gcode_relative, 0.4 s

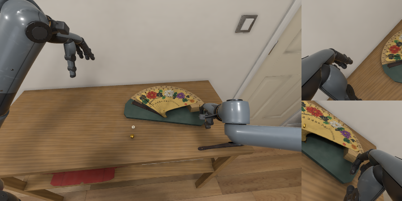R 529 -183 84, 0 0 -100, 100 7 0, 13, tips 17 26 108, 26 66 109, 6 44 74, -13 40 67. L 516 319 346, 0 0 -100, -100 0 0, 96, tips 17 13 122, 29 -106 123, 6 -107 125, -18 -107 121. Base. Head 8 45. Camera 131 12 592, 70 10 -71, 14 -99 0

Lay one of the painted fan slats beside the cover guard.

T1 G91 G1 X42.3 Y59.4 Z4.0 A-0.1 B-0.2 C6.6 S13.4
